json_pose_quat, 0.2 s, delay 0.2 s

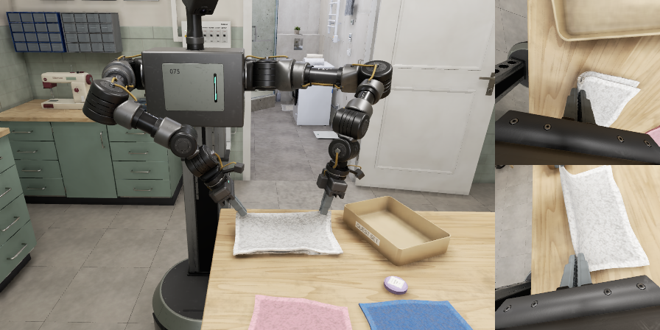R 437 181 70, -4 57 -82, 100 7 0, 3. L 419 438 67, 2 -20 -98, 100 8 0, 4. Camera 1392 206 632, -92 -1 -39, -1 100 1
{"right": {"position": [0.437, 0.181, 0.070], "rotation": [0.220, -0.650, -0.698, -0.207], "gripper": 0.003}, "left": {"position": [0.419, 0.438, 0.067], "rotation": [0.076, 0.674, 0.732, -0.069], "gripper": 0.004}}

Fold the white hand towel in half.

{"right": {"position": [0.397, 0.179, 0.037], "rotation": [0.220, -0.650, -0.698, -0.206], "gripper": 0.001}, "left": {"position": [0.379, 0.436, 0.035], "gripper": 0.000}}
